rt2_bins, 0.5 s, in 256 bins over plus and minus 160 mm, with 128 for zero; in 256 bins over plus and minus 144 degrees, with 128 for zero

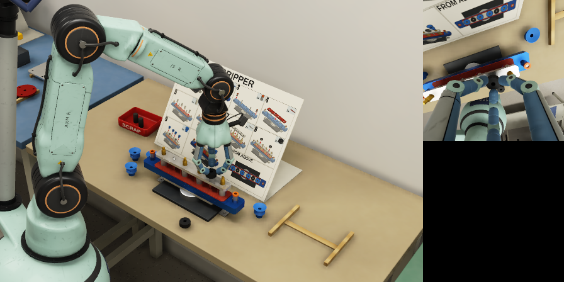R 339 -97 984, -1 0 -100, -54 -84 0, 22, tips 0 -19 147, 16 9 147, -16 9 146. Base. Camera -428 -1112 1966, 49 65 -58, 81 -59 2

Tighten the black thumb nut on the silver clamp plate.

0 128 128 128 128 128 77 186 128 128 128 128 128 128 127 128 128 128 128 128
